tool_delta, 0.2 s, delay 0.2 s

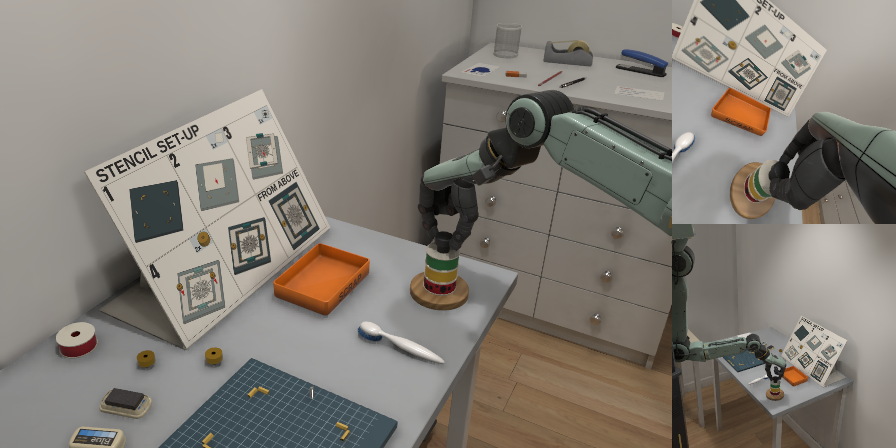R 177 542 897, 0 100 0, -66 0 75, 13, tips 20 34 148, 20 79 150, 9 54 76, -13 51 67. Camera 658, 0 50 86, 100 0 0

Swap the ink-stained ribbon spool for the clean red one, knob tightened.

R500500500500500451487t501512497i502487496m500499501r500499501
